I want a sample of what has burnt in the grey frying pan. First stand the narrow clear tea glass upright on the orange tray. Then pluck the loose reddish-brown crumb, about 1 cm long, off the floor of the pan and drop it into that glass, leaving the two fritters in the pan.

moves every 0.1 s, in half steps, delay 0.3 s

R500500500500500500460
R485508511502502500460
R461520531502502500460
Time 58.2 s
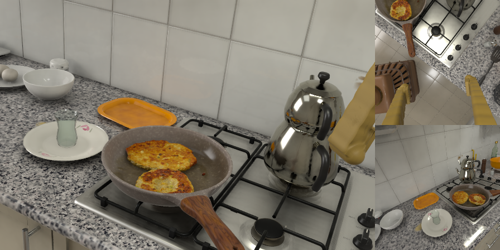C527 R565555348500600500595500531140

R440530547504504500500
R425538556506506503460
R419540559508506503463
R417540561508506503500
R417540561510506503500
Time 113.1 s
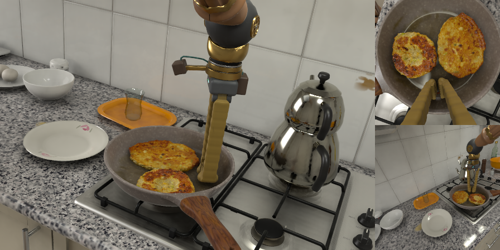C527 R524625434500600500493500600009

hold
hold
R500502502500510500500
R501504506500520500500
R502506504500516500500
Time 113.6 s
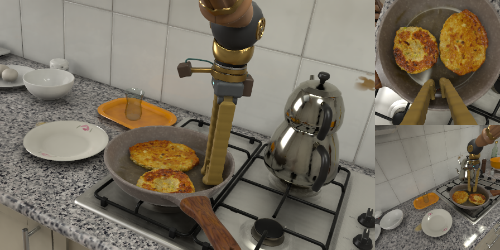C527 R525626434500600500492500600011

R500508502
hold
hold
hold
R500506498502500502495
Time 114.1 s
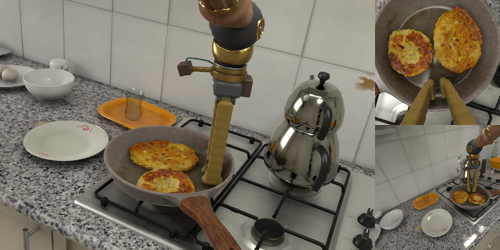C527 R525626435500600500502500600011

hold
hold
hold
hold
hold
hold
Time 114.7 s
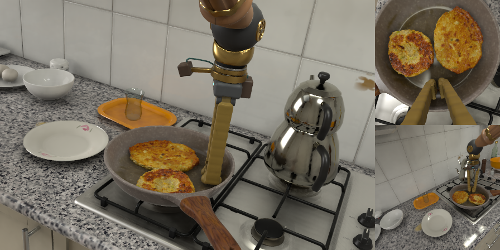C527 R525626435499600500502500600003

hold
R500504500
R496504500
R492504501
R488504501
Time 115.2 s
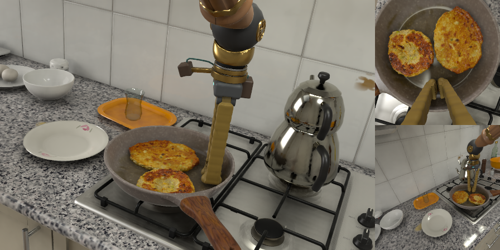C527 R525626435499600501502499600003

R486504499
R486502499
R490502499500500500500
R500500500
hold
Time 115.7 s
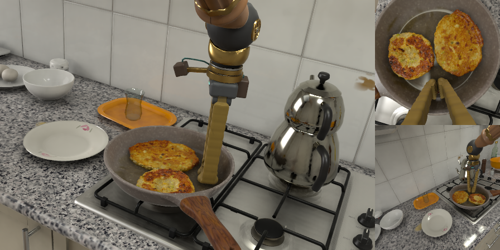C527 R522626435500600500502500600002

hold
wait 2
R500492500500500500507
R502486498498502498500
R506488499498510498500
R508494499500518500500
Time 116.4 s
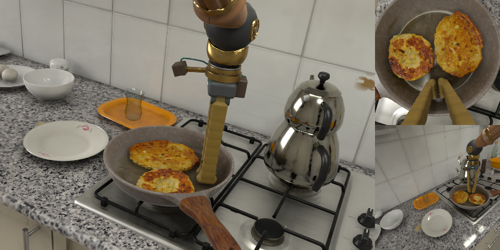C527 R522626435500600500502500600002

R512500499500520500500
R512502499500518500500
R508502501
hold
R500500500
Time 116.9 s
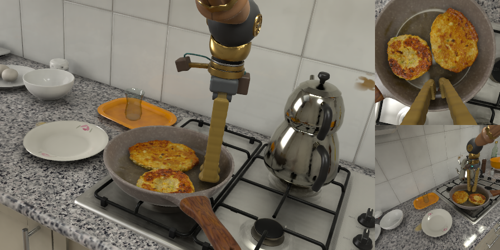C527 R524625434500600500516500599009

hold
hold
R498506500
R496510502
R498510502
R500506500
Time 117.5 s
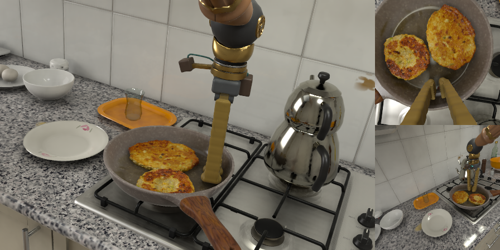C527 R525625435500600500517500599009

hold
hold
R500504500500502500495
hold
hold
hold
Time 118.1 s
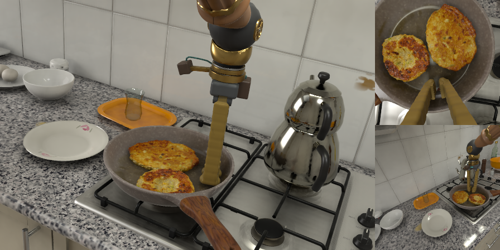C527 R524626435500600500517500598009

hold
R500504498500500500494
hold
hold
R498504500
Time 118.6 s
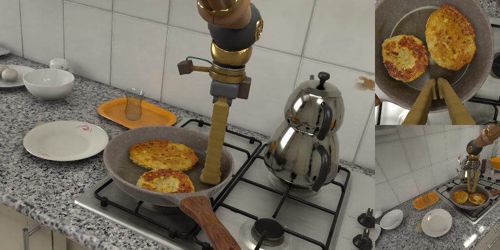C527 R524626435500600500518500598000

R496504502
R490502501
R486502503
R484502503
R484502501
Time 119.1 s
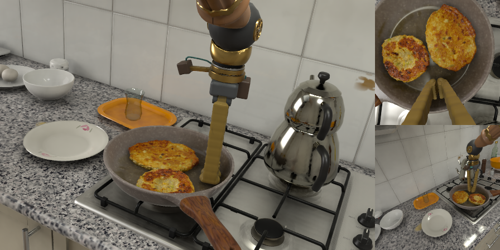C527 R523626435500600500518500598000

R490502501
R496502500
R502500500
hold
hold
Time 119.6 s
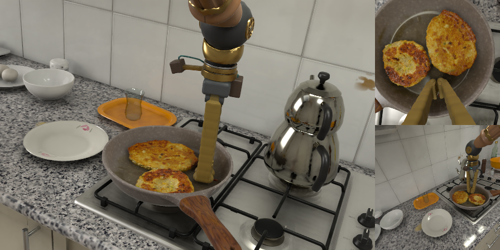C527 R521626436500600500518500598000

R500500498
hold
R500490500
R500464500
R508440497500502500500
R533432493500510500500
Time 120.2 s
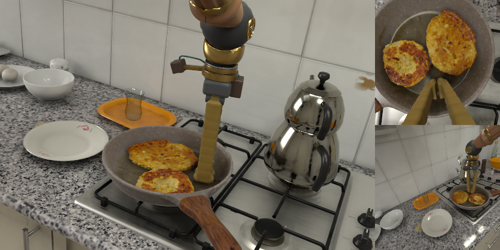C527 R521625435500600500518500598000

R494524501500498500500
hold
hold
hold
hold
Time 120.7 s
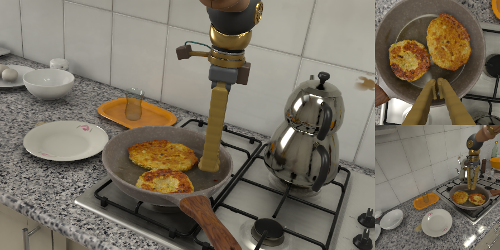C527 R521623435501600500517500598000

R521466494500510502520
R543434490500522502500
R551436486500528500500
R547458488498528500500
R529478492498518500500
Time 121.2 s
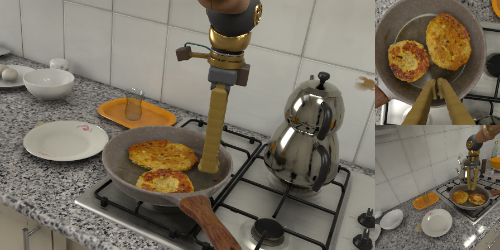C527 R525615434500600500525500597000

hold
R500500500
hold
R500500500
hold
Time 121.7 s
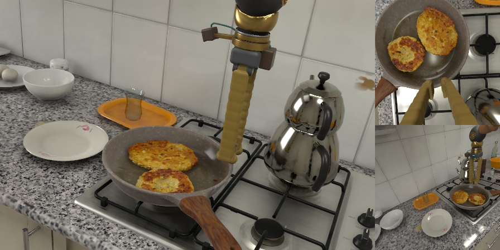C527 R532609433500600500538500593020

hold
R500500500500538500536
R500500500500574500500
R500500500500586500500
R500500500500588500500
R500498500500588500500
R500498500500588500500
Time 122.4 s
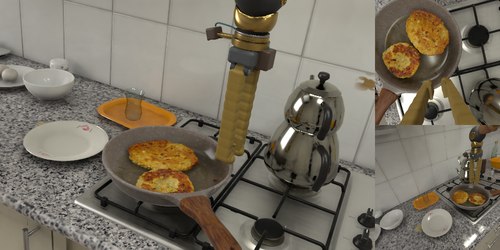C527 R532610433500600500568500573021

R500500500500588500500
R500500502500586500500
R500508502501570506500
R498522500504536518500
R498538500506510529500
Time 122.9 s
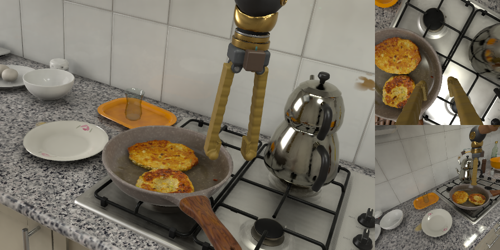C527 R532610433500600500600500499056

R498552502507500533500
R498560500507498531500
R496560500508500529500
R498546500506500523500
R500528498505500512500
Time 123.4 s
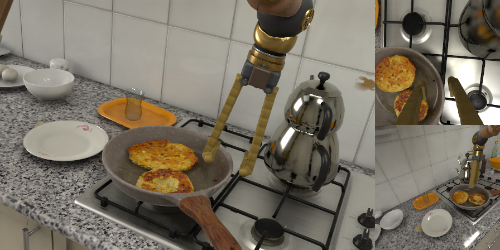C527 R531621433477597506594524476056

R500512500
R500504500500500500500
hold
hold
hold
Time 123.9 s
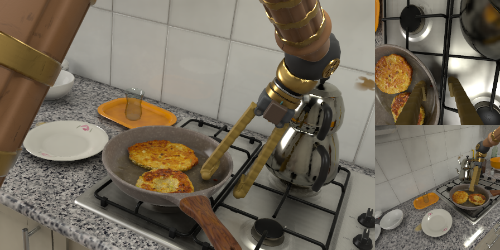C527 R531628433467594509591535477056

R500502500
R502504500
R502506498
R502504498
R502504500
hold
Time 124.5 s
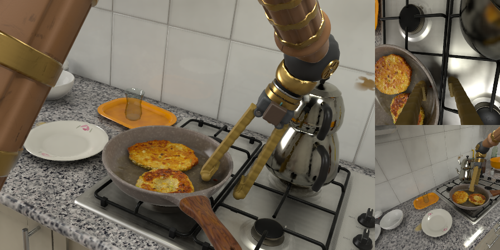C527 R531629433467594509591534477056

R500502500
R500500500
hold
hold
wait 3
R502498500
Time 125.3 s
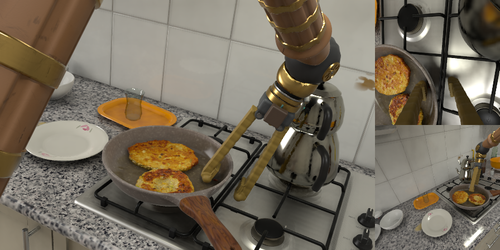C527 R531630433467594509591534477056

R504498498
R506498499
R506500499
R504500498
R504500498
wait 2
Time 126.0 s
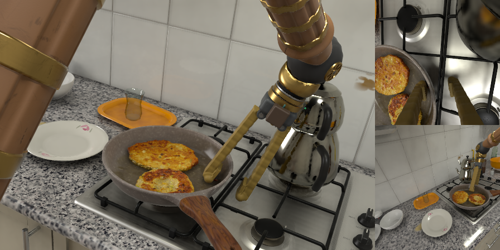C527 R533630433467594509591534477056

hold
R502498500
hold
R502500498
R502500498
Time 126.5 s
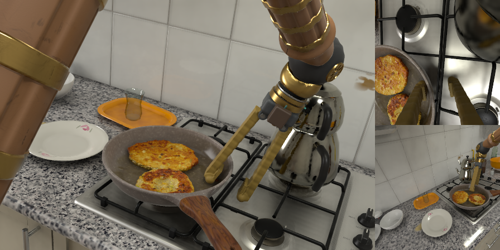C527 R533630433467594509591534477056

R502500498
hold
hold
R502498500499498492500
R504496498495498486500
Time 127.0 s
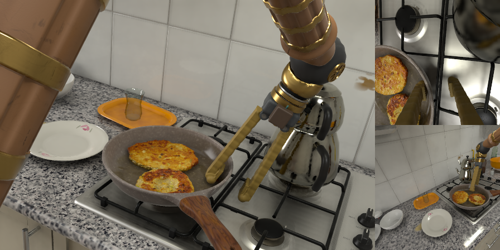C527 R534630432467594509591534477056

R504494498495500484500
R502494500497500484500
R502494500497500484500
R502494500495500484500
R502494500495500484500
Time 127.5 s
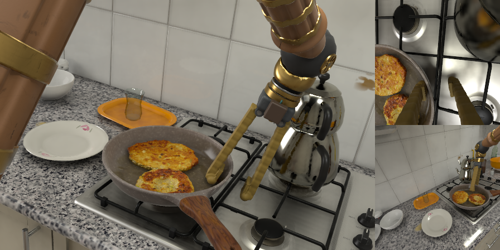C527 R534629432477597506594524477056

R502494500495500484500
R502494498495500486500
R500496498497500486500
R500496500497500484500
R502494500495500484500
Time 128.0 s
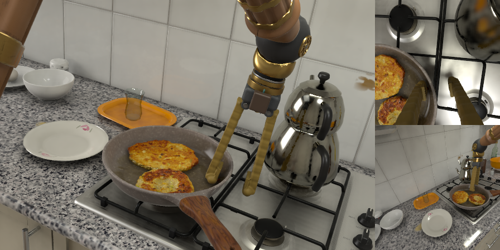C527 R535627432492600502597509476057

R502494500495500484500
R502494498495500484500
R502494498495500484500
R500494500497500486500
R500496500499500490500
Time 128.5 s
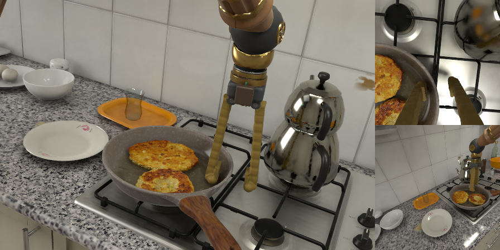C527 R535626432505600499597495476056

hold
hold
hold
R500498500499500494500
R500496500497500488500
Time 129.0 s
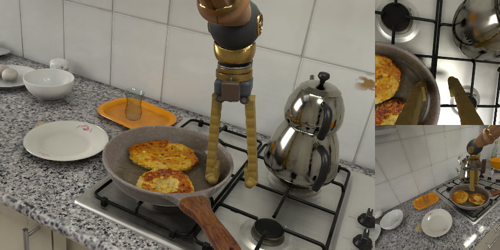C527 R535625432514599497596486476056

R500496500495500486500
R500494498495500484500
R500494498495500484500
R500494500495500484500
R500494500497500484500
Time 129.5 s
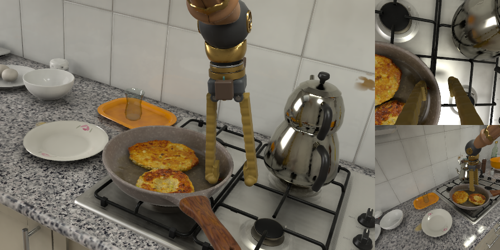C527 R535624432522597494594477476056

R498496502497500486500
R498496502495500486500
R498496500495500484500
R498494500497500484500
R500494500497500484500
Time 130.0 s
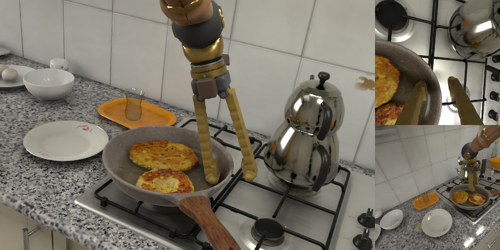C527 R535623432536593491590463478056

R498494500495500484500
R498496502495500486500
hold
hold
hold
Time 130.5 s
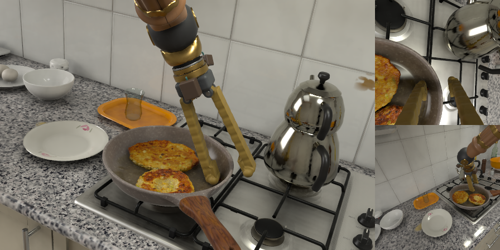C527 R535621432551585487583448479056

hold
R500498500498500496500
R500496500499500492500
R500496500499500490500
R500496498499500490500
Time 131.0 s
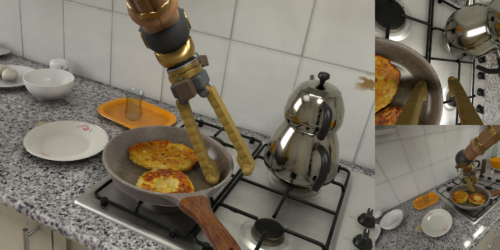C527 R535621432551585487582447480056

R498498498497500490500
R498498500497500492500
R500498500497500492500
R500496500499500490500
R500498500499500490500
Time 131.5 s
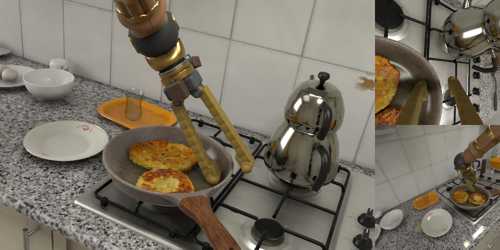C527 R534620432559579485577439481056

R500498500497500492500
hold
hold
R500500500500500498500
hold
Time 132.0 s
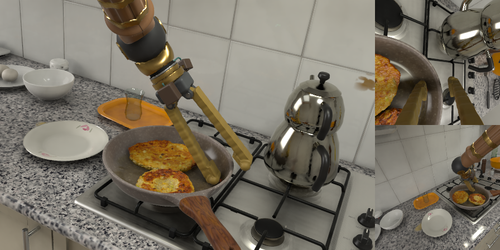C527 R534620432565575484572433482056

hold
hold
R500500498
R500500496
R501500494
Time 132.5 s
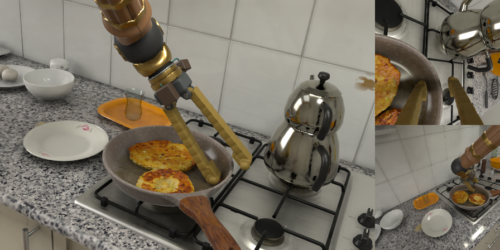C527 R534620432565574484572433482056

R501500494
R501500494
hold
R500500496
R501500494
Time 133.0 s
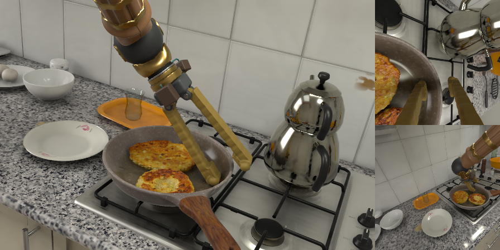C527 R534620431565574484572433482056

R501500494
R498500496
hold
hold
hold
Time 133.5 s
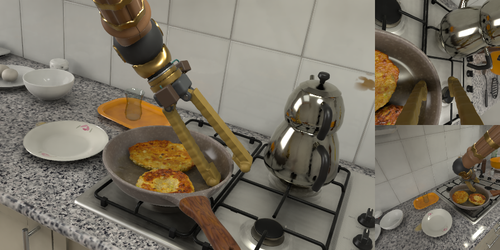C527 R534620430565574484572433482056

hold
R500500498500502500500
R500500496500504500500
R501498494500504500500
R501498494500504500500
R501498494500504500500
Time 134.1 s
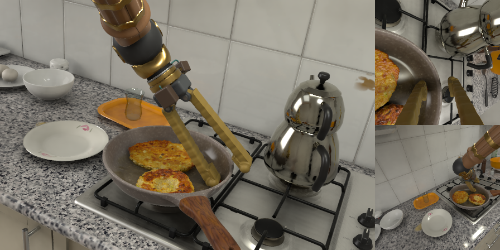C527 R534620430565574483572433481056

R499500494500506500500
R499500492500506500500
R499498494498504500500
R501498494498504500500
R501500494500506500500
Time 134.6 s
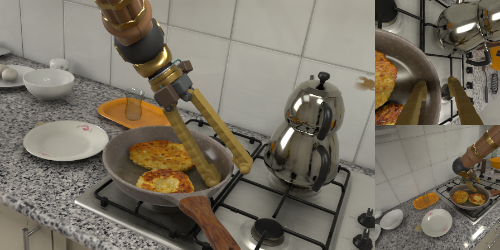C527 R533620428564574481571433478056

R499500492500506500500
R499498492500506500500
hold
hold
R500500500
